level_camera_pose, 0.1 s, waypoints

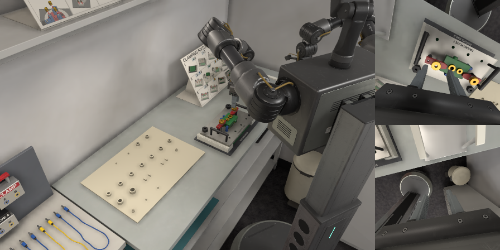R 563 843 1348, 0 100 0, 57 0 82, 44. L 243 896 1283, 0 100 0, -40 0 -92, 47. Base. Camera 1043, 0 63 78, 100 0 0
R641711587500600500557500582044 L561724571500600500460500408047 B500500500

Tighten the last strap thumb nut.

R641711587501600500557500582044 L561714566500600500461500408056
